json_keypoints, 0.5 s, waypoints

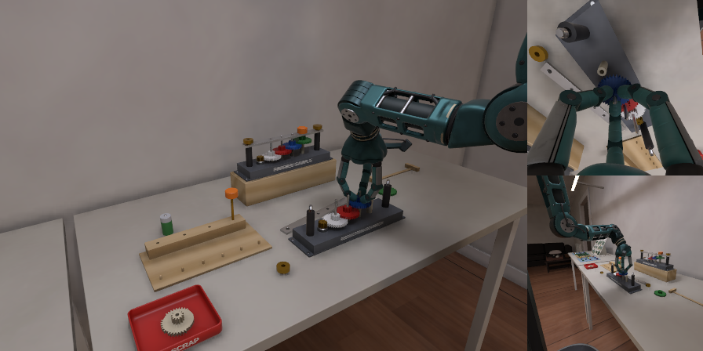R 405 33 883, 0 0 -100, -56 83 0, 10, tips 0 -13 151, 11 6 152, -12 7 152. Base. Camera -151 546 1257, 83 -39 -40, -44 -90 -3
{"arm": {"points": [404.8, 33.1, 1003.1, 413.0, 20.9, 883.1, 396.3, 45.8, 883.2], "thumb": [0.0, -12.8, 151.4], "index": [11.1, 6.4, 151.8], "middle": [-12.3, 7.1, 152.1]}, "base": [0.0, 0.0, 0.000]}

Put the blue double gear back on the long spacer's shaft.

{"arm": {"points": [405.1, 32.6, 995.1, 410.2, 25.0, 875.1, 399.1, 41.6, 875.2], "thumb": [-1.0, 0.2, 144.4], "index": [-7.9, -0.6, 140.8], "middle": [8.7, -6.9, 137.0]}, "base": [0.0, 0.0, 0.001]}
